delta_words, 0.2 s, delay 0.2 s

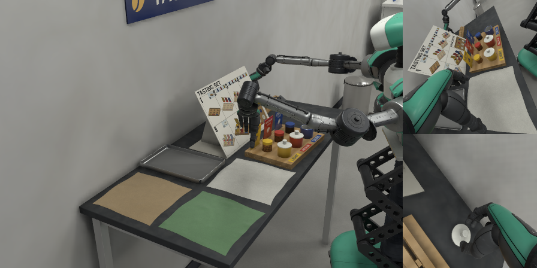R 230 804 2186, 0 100 0, -99 0 17, 38, tips 15 20 125, 24 74 126, 7 74 125, -10 40 66, -21 39 60. L 159 654 1374, 0 100 0, -16 0 -99, 96, tips 15 12 123, 21 -106 124, 4 -106 125, -13 -107 122, -28 -104 102. Base. Camera 1676, -1 42 91, 100 3 0

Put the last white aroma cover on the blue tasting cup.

R left 1 down 24 away 2 tipaway 0 close 1t500500500r500500500l501500499 L right 0 B500500500
